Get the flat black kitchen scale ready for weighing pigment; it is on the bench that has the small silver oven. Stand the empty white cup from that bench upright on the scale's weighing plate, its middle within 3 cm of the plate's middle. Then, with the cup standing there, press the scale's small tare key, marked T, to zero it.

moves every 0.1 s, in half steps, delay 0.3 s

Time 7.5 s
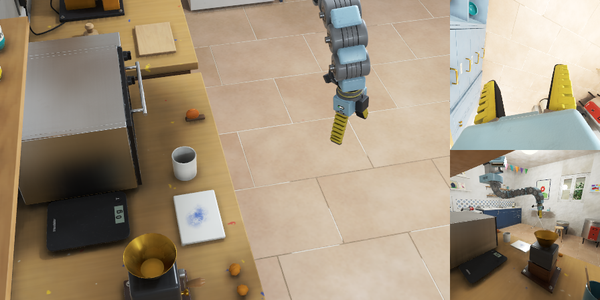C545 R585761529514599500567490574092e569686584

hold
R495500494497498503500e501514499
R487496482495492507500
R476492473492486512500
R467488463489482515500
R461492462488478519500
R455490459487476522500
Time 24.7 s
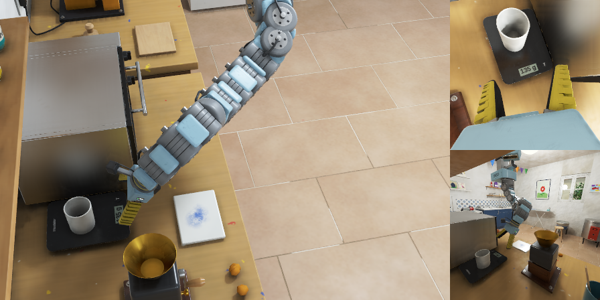C545 R434781484448583519492473596092e497730520

R489504512497504500460
R480510526494508503460
R476514533493514504460
R476518533490522507460
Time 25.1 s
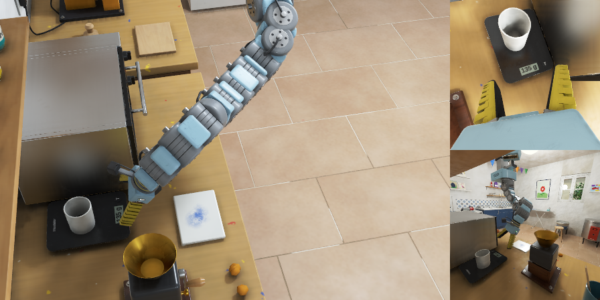C545 R434781483448583519492473596092e497730519

R477516529485528508460
R480516529485532508467e500498508
R483516523485532508500e503496500
R488516519483532508500e497502503
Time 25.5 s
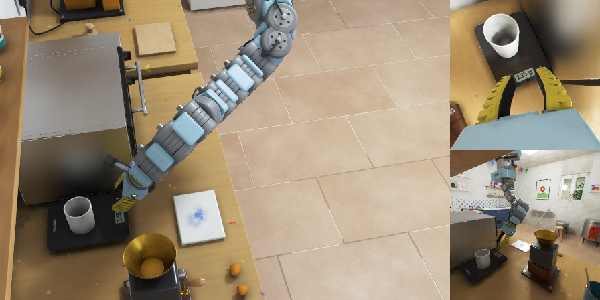C545 R429784489448583520503478598033e493733525

R483518520484532509500e485516511
R486518520485532508500e479520513
R485520519485530508500
R488526519485528508500
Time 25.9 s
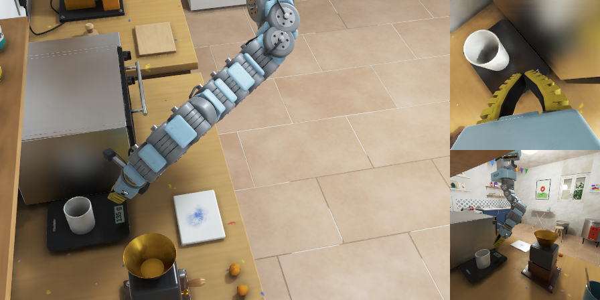C545 R425788495448582523528491595000e493733526

R488526516487524506500
R489522515490520504500
R491520511493514504500e491512505
R492520510497506503500e489518512
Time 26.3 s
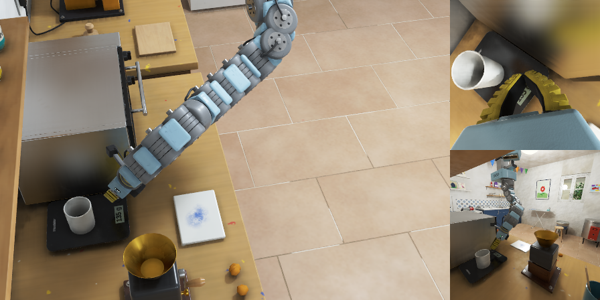C545 R422793499449582526550504586000e490736528

R494514508499502501500e491514508
hold
R501500499
hold
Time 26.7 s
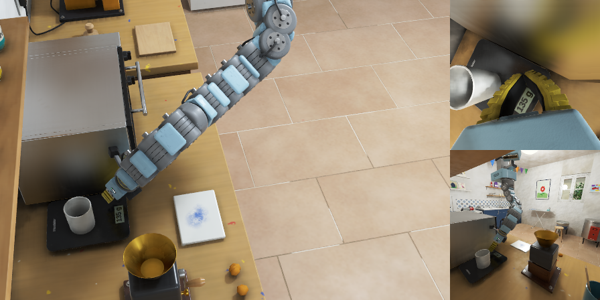C545 R420798502450582527559510580000e488738529

hold
R500504500
R501510501
R501512501
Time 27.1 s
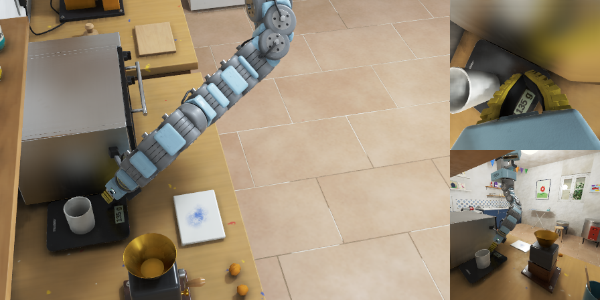C545 R420798503449582527560511580000e488739530

R500512500
R500510500
R500510500
R500512500
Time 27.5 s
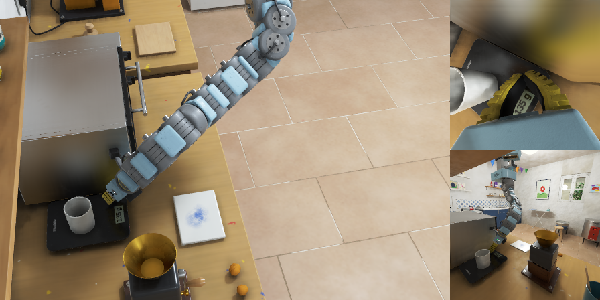C545 R420800503450582527560511580000e488740530

R500512500
R501500501
hold
hold
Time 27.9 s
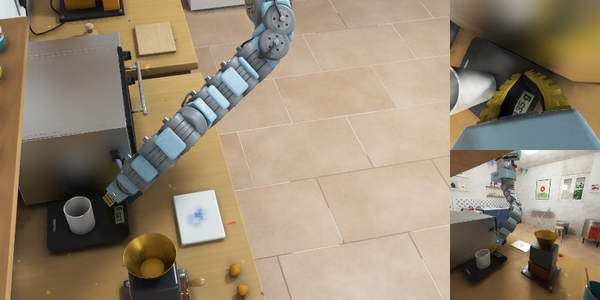C545 R420802503449582527560511580000e488741529

hold
hold
hold
R503484497
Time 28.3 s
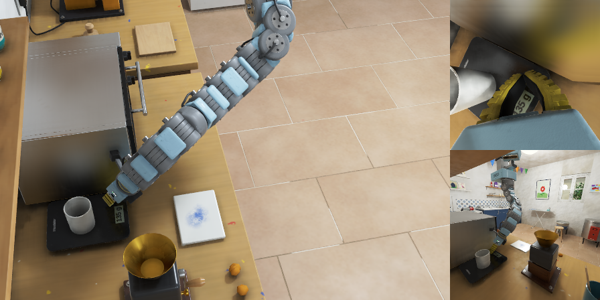C545 R420801503450582527560511580000e488741530

R509466495501500499525
R524452481500500497500
R538442471499500496540
R552444462500500497540
R557454459500502497540
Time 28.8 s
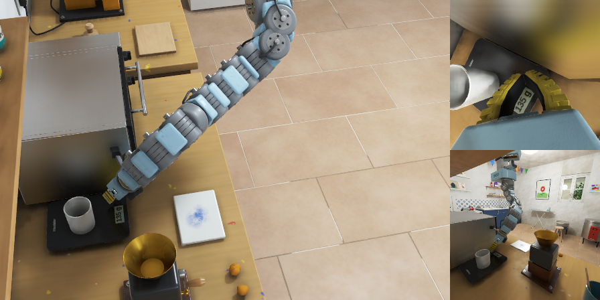C545 R421798502450582527559510580000e489739529

R555464459500502497536
R547472463500502497521e536474462
R535482474e539470468
R524490484e528478477
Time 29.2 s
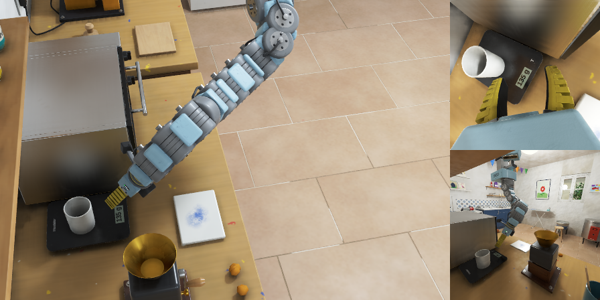C545 R433785493452584526559510580080e494733525

R513494494e515488489
Re504496496
hold
R500500500
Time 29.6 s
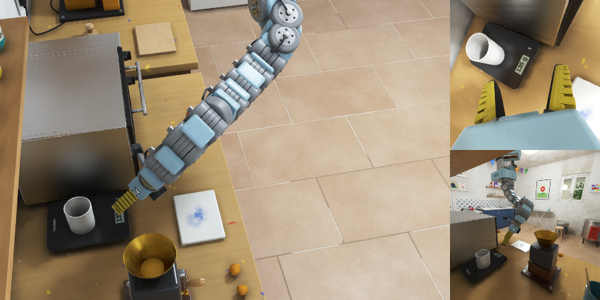C545 R440781488453584526560509579092e501728519

hold
hold
hold
hold
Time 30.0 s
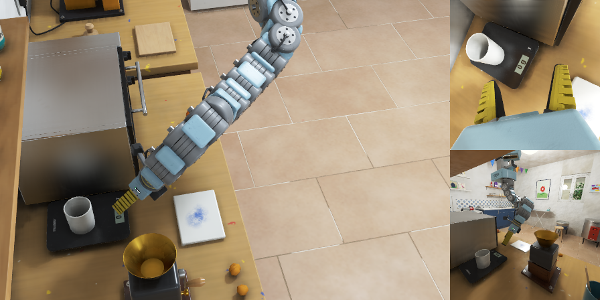C545 R440781488453584526560509579092e502727519

hold
hold
hold
hold
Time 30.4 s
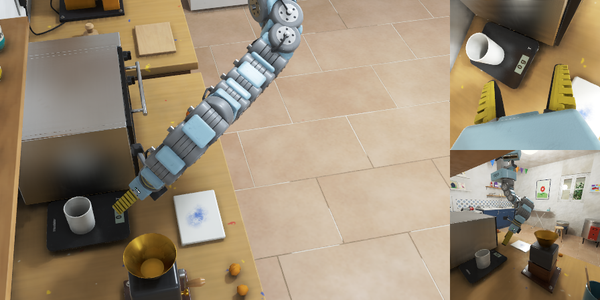C545 R440781488453584526560509579092e502727519

done
